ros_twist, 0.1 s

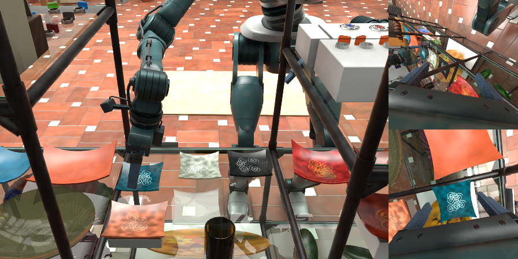R 483 -440 40, 2 -23 -97, -100 -1 -1, 110. L 285 -24 130, 20 -66 -73, -6 73 -68, 110. Camera 1114 -291 538, -85 -2 -53, -2 100 -1

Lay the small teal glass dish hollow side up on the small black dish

right_twist: {linear: {x: 0.001, y: -0.007, z: -0.045}, angular: {x: 0.00, y: 0.04, z: 0.00}}
right_gripper: {position: 0.110}
left_twist: {linear: {x: 0.000, y: 0.000, z: 0.000}, angular: {x: 0.00, y: 0.00, z: 0.00}}
left_gripper: {position: 0.110}
